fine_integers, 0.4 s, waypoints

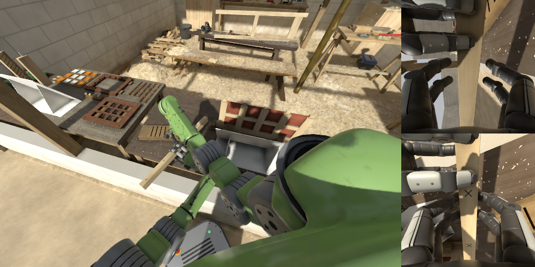R 565 -144 876, -19 -9 -98, 85 49 -21, 21, tips 18 -17 146, 18 20 146, -18 19 146, -18 -18 146. L 524 -84 870, 85 48 -22, -19 -10 -98, 57, tips 18 37 146, 18 -36 146, -18 -36 146, -18 36 146. Base. Head -26 52. Camera 100 -34 1550, 56 -27 -78, -43 -90 0
56522,-14364,87561,-15042,-26077,2594,2098,1847,-1747,14574,1842,1951,14568,-1842,1918,14633,-1842,-1781,14586,52404,-8364,87040,-15983,9386,-7478,5662,1841,3660,14617,1842,-3602,14647,-1842,-3589,14631,-1842,3594,14599,0,0,0,-4499,8999

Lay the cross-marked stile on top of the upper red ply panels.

56510,-14353,87712,-15034,-26062,2573,629,1841,1442,12843,1842,-2384,11839,-1842,-2605,11691,-1842,2513,11793,51074,-9277,87440,-15982,9385,-7479,5836,1841,3737,14621,1842,-3715,14608,-1842,-3745,14617,-1842,3794,14590,49,21,-5,-4506,8999
